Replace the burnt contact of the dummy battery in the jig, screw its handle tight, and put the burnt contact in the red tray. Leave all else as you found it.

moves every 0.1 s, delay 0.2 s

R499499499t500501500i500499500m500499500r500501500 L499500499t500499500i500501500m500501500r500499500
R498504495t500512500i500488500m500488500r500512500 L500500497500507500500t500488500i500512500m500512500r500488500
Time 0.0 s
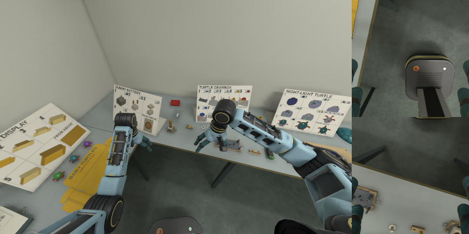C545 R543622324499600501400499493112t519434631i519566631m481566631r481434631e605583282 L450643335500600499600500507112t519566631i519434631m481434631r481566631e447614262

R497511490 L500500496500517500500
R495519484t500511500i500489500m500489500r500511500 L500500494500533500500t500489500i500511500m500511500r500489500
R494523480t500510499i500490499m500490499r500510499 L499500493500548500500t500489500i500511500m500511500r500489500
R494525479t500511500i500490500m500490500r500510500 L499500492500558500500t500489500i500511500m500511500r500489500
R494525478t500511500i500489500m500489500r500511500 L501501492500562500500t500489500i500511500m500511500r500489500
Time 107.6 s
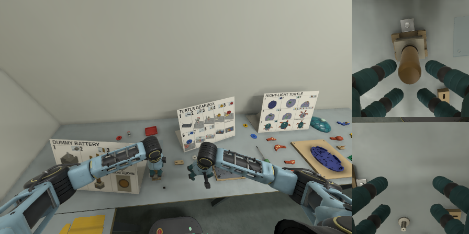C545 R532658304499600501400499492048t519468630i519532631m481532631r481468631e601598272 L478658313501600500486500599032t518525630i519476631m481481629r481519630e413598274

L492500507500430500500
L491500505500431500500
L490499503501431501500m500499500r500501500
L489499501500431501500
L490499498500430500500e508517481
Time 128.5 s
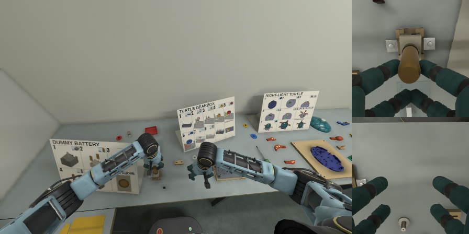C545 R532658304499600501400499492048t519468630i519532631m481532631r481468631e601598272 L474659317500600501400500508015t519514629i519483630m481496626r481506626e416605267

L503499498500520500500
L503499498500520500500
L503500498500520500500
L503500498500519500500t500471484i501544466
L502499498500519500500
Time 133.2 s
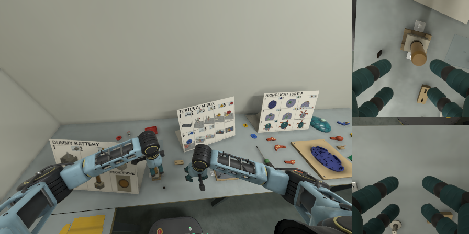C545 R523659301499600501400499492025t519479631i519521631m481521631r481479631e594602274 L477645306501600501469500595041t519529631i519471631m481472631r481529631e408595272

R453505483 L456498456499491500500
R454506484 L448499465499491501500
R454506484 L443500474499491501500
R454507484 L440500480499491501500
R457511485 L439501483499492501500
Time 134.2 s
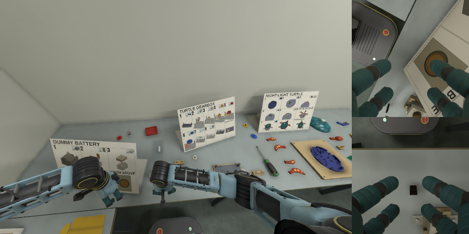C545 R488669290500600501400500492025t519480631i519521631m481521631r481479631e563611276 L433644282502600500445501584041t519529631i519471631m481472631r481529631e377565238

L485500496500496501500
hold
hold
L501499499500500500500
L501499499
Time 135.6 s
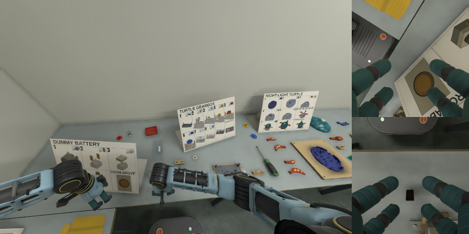C545 R487671290499600501400499492025t519480631i519521631m481521631r481479631e563612275 L426643281501600500440500580041t519529631i519471631m481472631r481529631e375558233

R501513499
R501515499
R501513500r500501500
R501510500
R501508499
R501505499
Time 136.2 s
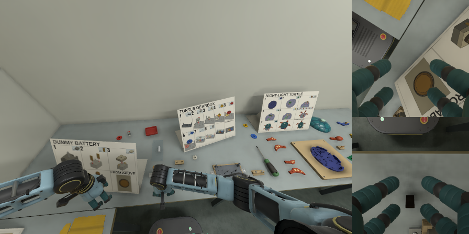C545 R487676290499600501400499491023t519480631i519520631m481520631r481480631e562612274 L426643281501600500440500580041t519529631i519471631m481472631r481529631e375558233

hold
hold
hold
Rt500505500i500495500m500495500r500505500
hold
Rt500505500i500495500m500495500r500505500
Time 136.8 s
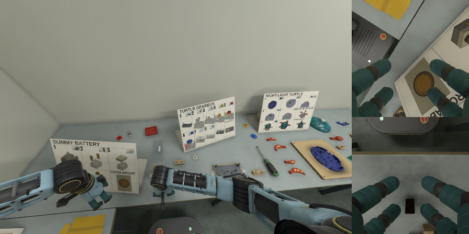C545 R487677290499600501400499491022t519481631i519519631m481519631r481481631e562612274 L426643281501600500440500580041t519529631i519471631m481472631r481529631e375558233

R501500499t500505500i500495500m500495500r500505500
Rt500505500i500495500m500495500r500505500
Rt500501500i500499500m500499500r500501500
Rt500503499i500495498m500494498r500506498
Rt500506497i500490496m500489495r500511495
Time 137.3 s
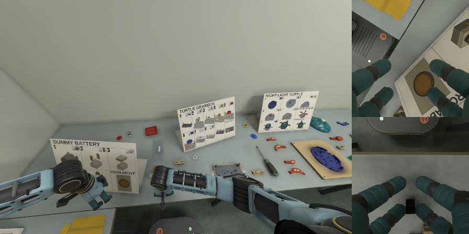C545 R487678290499600501400499491007t519489631i519512631m481513632r481487632e562612274 L426643281501600500440500580041t519529631i519471631m481472631r481529631e375558233

R501495499t500509496i500487494m500485493r500515493
R501487499
R502476500t500504498
R505465501
R514457504m500487494
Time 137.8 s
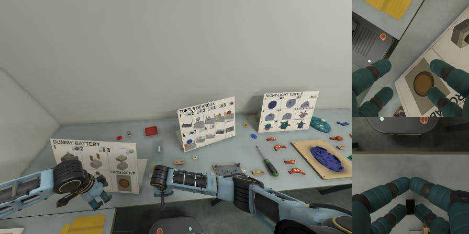C545 R488674290499600501400499491000t519493629i519506628m481511631r481488631e563612275 L426643281501600500440500580041t519529631i519471631m481472631r481529631e375558233

R526455507
R539460511
R549469515
R556476517
R558480517
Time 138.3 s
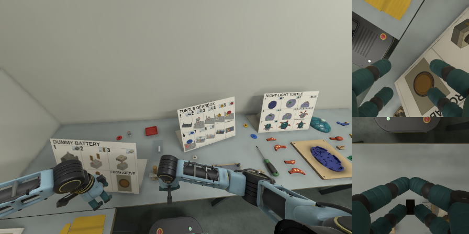C545 R499656293498600501400498491000t519493629i519505628m481511630r481488631e574609278 L426643281501600500440500580041t519529631i519471631m481472631r481529631e375558233

R556482516
R551485514
R542488512
R532491509
R520494506
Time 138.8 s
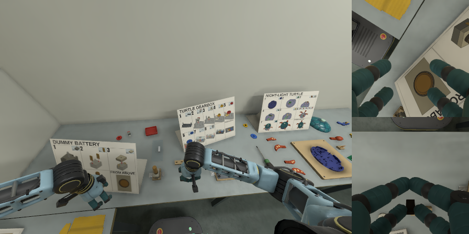C545 R522649300498600501400498491000t519493629i519505628m481511630r481488631e594601276 L425643281501600500440500580041t519529631i519471631m481472631r481529631e375558233

hold
R503498500
R501499499
hold
hold
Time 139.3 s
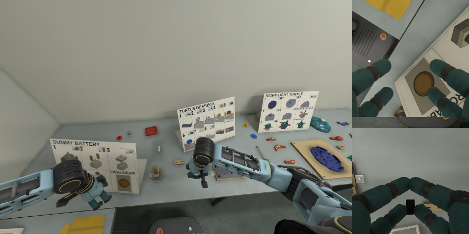C545 R527647302499600501400499491000t519493629i519505628m481511630r481488631e598599275 L425643281501600500440500580041t519529631i519471631m481472631r481529631e375558233

B502499504
B507497514
B515494529
B522492543
B529490556
B534488565
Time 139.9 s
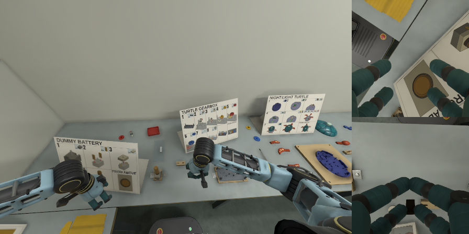C545 R527647303499600501400499491000t519493629i519505628m481511630r481488631e597599280 L425643281501600501440500580041t519529631i519471631m481472631r481529631e375558234

B537487572
B538487574
B538487573
B536488568
B531489561
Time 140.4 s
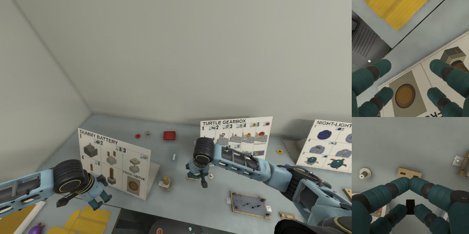C545 R527647302499600501400499491000t519493629i519505628m481511630r481488631e596599279 L425643281501600500440500580041t519529631i519471631m481472631r481529631e375558232

B525491550
B518493536
B510496520
hold
hold
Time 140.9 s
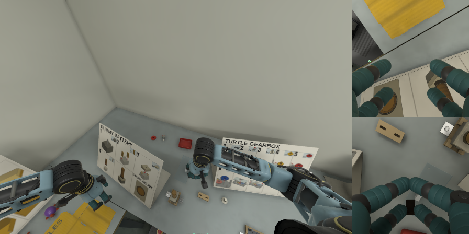C546 R527647301499600501400499491000t519493629i519505628m481511630r481488631e598599274 L425643280501600500440500580041t519529631i519471631m481472631r481529631e375557232

hold
hold
hold
hold
hold
